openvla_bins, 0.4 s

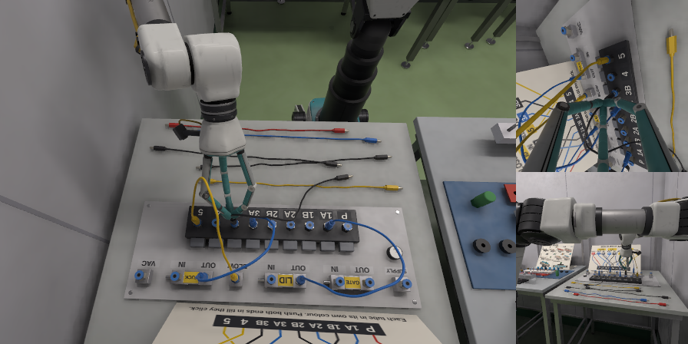R -58 84 567, 3 87 49, 72 -36 59, 0, tips 0 -3 200, 3 4 200, -5 6 200. Base. Camera 654, -1 -43 -90

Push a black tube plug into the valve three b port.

128 129 131 128 128 128 12 128 130 128 126 127 127 130 127 127 128 128 128
